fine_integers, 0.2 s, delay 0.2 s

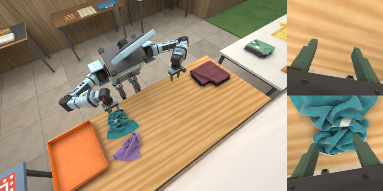R 412 -289 974, 10 1 -99, 0 -100 -1, 60. L 416 311 973, 10 0 -99, 0 -100 0, 61. Base. Camera 981 -280 1874, -52 24 -82, 52 85 -8
41215,-28891,97365,-31318,-47,-1621,6036,41637,31117,97320,-31339,35,-1576,6077,0,0,0

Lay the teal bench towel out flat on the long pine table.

41276,-28846,97349,-31322,-48,-1612,6036,41682,31147,97283,-31344,34,-1568,6077,89,-6587,0
